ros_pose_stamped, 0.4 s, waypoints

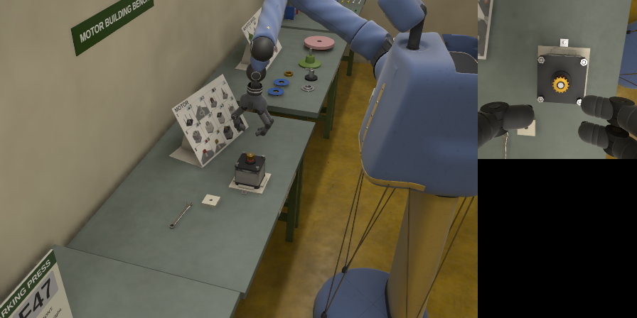R 610 -76 256, 6 1 -100, -98 20 -6, 46, tips 0 -35 159, 15 33 161, -15 33 160. Base. Camera 417 1676 1319, 11 -82 -56, -99 -14 0
pose: {position: {x: 0.6099, y: -0.0758, z: 0.2556}, orientation: {x: -0.632, y: 0.774, z: -0.015, w: 0.029}}
gripper: {position: 0.0459}
thumb: {thumb_x: 0.0000, thumb_y: -0.0352, thumb_z: 0.1588}
index: {index_x: 0.0152, index_y: 0.0331, index_z: 0.1606}
middle: {middle_x: -0.0152, middle_y: 0.0333, middle_z: 0.1602}
base: {forward: 0.0000, left: 0.0000, turn_left: 0.000}

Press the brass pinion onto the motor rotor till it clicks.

pose: {position: {x: 0.6110, y: -0.0763, z: 0.2585}, orientation: {x: -0.632, y: 0.774, z: -0.014, w: 0.027}}
gripper: {position: 0.0461}
thumb: {thumb_x: 0.0000, thumb_y: -0.0354, thumb_z: 0.1594}
index: {index_x: 0.0152, index_y: 0.0332, index_z: 0.1605}
middle: {middle_x: -0.0152, middle_y: 0.0331, middle_z: 0.1601}
base: {forward: -0.0001, left: -0.0001, turn_left: 0.000}
